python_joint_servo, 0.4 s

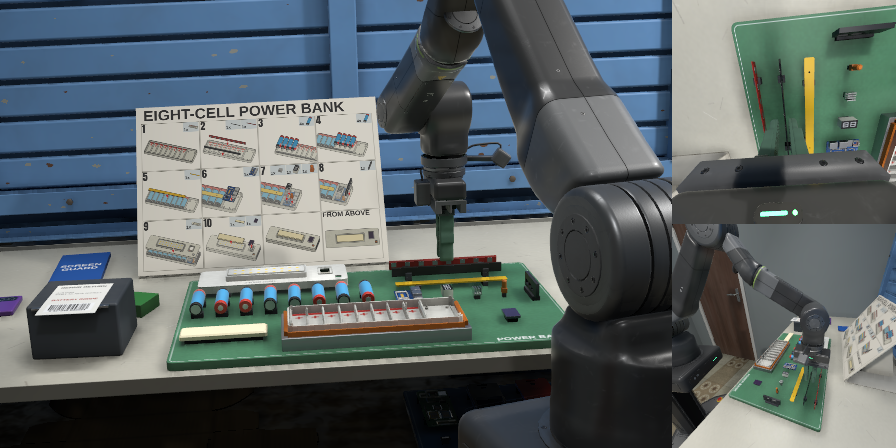R joints 1 56 67 0 58 -77, 664 -74 56, -1 0 -100, -97 23 1, 14. Torso joints 474. Camera -613 470 476, 93 -27 -26, -29 -96 -4
arm.servo_j([0.014, 0.976, 1.164, 0.001, 1.005, -1.352])
arm.gripper.move(0.014)
torso.move(0.474)

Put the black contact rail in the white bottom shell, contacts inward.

arm.servo_j([0.016, 0.978, 1.192, -0.002, 0.961, -1.357])
